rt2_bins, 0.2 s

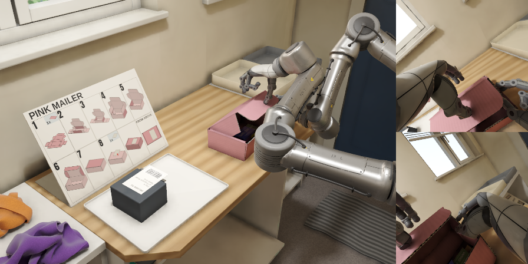R 679 -128 907, 93 31 -19, 35 -91 20, 8, tips 16 38 135, 26 64 136, 6 60 134, -11 46 61. L 692 -46 984, 20 -2 -98, -97 10 -20, 72, tips 11 -7 134, 25 -95 135, 7 -95 135, -11 -44 71. Base. Camera 169 1099 1591, 48 -71 -52, -83 -56 0

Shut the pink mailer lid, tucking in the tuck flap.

0 123 127 130 126 134 136 189 127 121 128 128 133 128 128 135 129 128 126 132 128 128 128 128 128 128 77 128 128 128 128 128 128 128 128 128 128 128 128 128 128 128
